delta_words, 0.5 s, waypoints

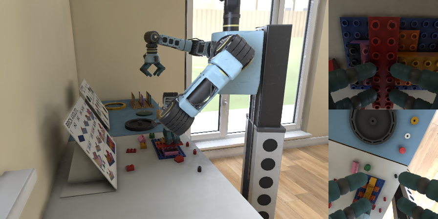R -68 197 1393, 0 100 0, 83 0 56, 33, tips 19 -25 109, 19 25 109, -19 25 110, -19 -24 109. L 27 472 1071, 0 100 0, -21 0 98, 14, tips 19 15 108, 19 -15 109, -19 -15 109, -19 15 109. Base. Camera 511, 0 27 96, 100 1 0

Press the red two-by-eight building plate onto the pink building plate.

R right 0i500500500m500500500r500500500 L left 1 down 4 away 4 tipnear 1 close 14t500493495i500509494m500510494r500490494 B500500500
